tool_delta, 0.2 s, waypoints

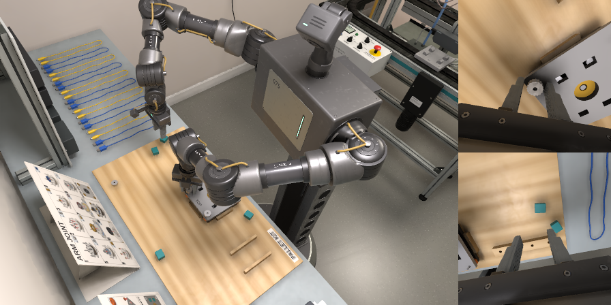R -200 1093 950, -1 100 0, -61 0 79, 42. L -74 1183 743, -1 100 0, 98 1 -19, 35. Base. Camera 1250, 5 79 62, 100 -7 0

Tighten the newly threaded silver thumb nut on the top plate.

R500500499500499500500 L500500500500500441500 B500500501
